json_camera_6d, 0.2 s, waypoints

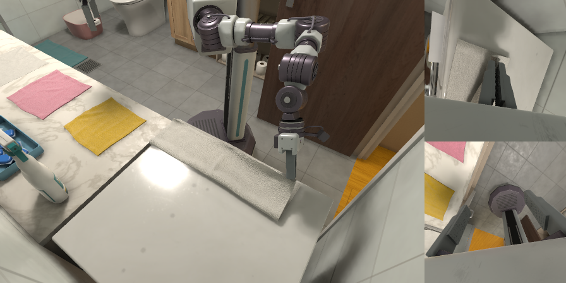R -466 -479 992, 0 63 77, -18 -76 62, 104. L 224 109 710, 5 98 20, -48 20 -85, 4. Camera 1540, 0 -64 -77
{"right": {"position": [-0.466, -0.479, 0.992], "rotation": [-0.983, 0.141, -0.118, -0.184, -0.761, 0.622], "gripper": 0.104}, "left": {"position": [0.224, 0.109, 0.710], "rotation": [0.876, 0.051, -0.480, -0.480, 0.201, -0.854], "gripper": 0.004}}

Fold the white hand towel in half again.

{"right": {"position": [-0.466, -0.479, 0.992], "rotation": [-0.983, 0.141, -0.119, -0.185, -0.761, 0.622], "gripper": 0.104}, "left": {"position": [0.225, 0.110, 0.712], "rotation": [0.875, 0.046, -0.482, -0.480, 0.207, -0.852], "gripper": 0.000}}
